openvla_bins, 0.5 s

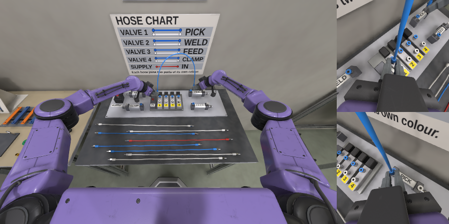R 197 -184 831, -46 6 89, 72 -57 41, 13. L -86 -134 787, 52 11 85, 62 64 -46, 13. Base. Head 0 54. Camera 684, 0 -58 -81

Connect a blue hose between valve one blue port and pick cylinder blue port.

124 128 135 134 127 136 0 132 129 134 132 130 121 0 128 128 128 128 128
